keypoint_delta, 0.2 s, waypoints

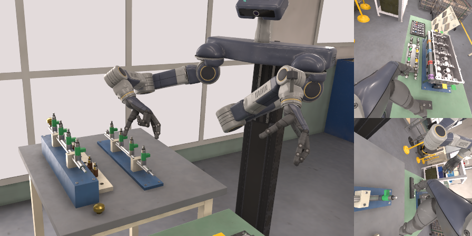R -113 460 1214, -4 89 -45, 100 0 -9, 96, tips 15 -12 123, 23 106 124, 6 106 125, -10 40 66, -21 39 60. L 311 374 933, -64 68 -36, -72 -36 59, 96, tips 15 12 123, 21 -106 124, 4 -106 125, -13 -107 122, -28 -104 102. Base. Camera 647, 1 31 95, 100 -4 0

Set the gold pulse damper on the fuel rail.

R495510474515506524464499492t500518502i500486501m500487500r500500500l500500500 L500500500500500500500500500 B500500500
